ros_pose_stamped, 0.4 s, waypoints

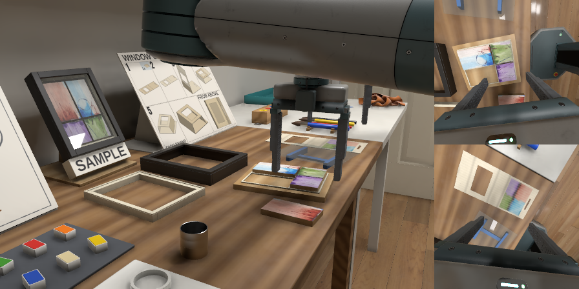R 473 -352 93, 0 0 -100, -96 -29 0, 128. L 451 -18 52, 0 0 -100, -100 -7 0, 109. Base. Camera 243 695 297, 48 -84 -26, -87 -49 -1
right_pose: {position: {x: 0.4729, y: -0.3517, z: 0.0931}, orientation: {x: -0.802, y: 0.597, z: 0.002, w: 0.000}}
right_gripper: {position: 0.1280}
left_pose: {position: {x: 0.4514, y: -0.0179, z: 0.0520}, orientation: {x: -0.732, y: 0.682, z: 0.000, w: 0.002}}
left_gripper: {position: 0.1089}
base: {forward: 0.0000, left: 0.0000, turn_left: 0.000}

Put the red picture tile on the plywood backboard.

right_pose: {position: {x: 0.4728, y: -0.3509, z: 0.0935}, orientation: {x: -0.802, y: 0.597, z: 0.001, w: 0.000}}
left_pose: {position: {x: 0.4415, y: 0.0747, z: 0.0628}, orientation: {x: -0.690, y: 0.724, z: 0.001, w: 0.000}}
base: {forward: 0.0002, left: -0.0002, turn_left: 0.000}
